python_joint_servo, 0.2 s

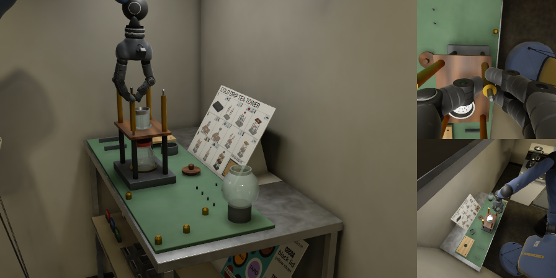R joints 139 32 -121 119 -70 38 -18, 616 -148 319, -7 -1 -100, -99 -15 7, 2, tips 0 -15 176, 15 7 178, -15 13 178. Torso joints 602. Base. Camera 482 -1605 643, 24 92 -31, 97 -25 1
arm.servo_j([2.431, 0.565, -2.104, 2.082, -1.230, 0.662, -0.308])
arm.gripper.move(0.002)
arm.move_thumb(0.000, -0.015, 0.176)
arm.move_index(0.015, 0.007, 0.178)
arm.move_middle(-0.015, 0.013, 0.178)
torso.move(0.602)
base.move(0.000, 0.000, 0.000)

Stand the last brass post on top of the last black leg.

arm.servo_j([2.429, 0.566, -2.104, 2.082, -1.230, 0.660, -0.308])
arm.gripper.move(0.000)
arm.move_thumb(0.000, -0.003, 0.171)
arm.move_index(0.015, 0.004, 0.176)
arm.move_middle(-0.015, -0.002, 0.171)
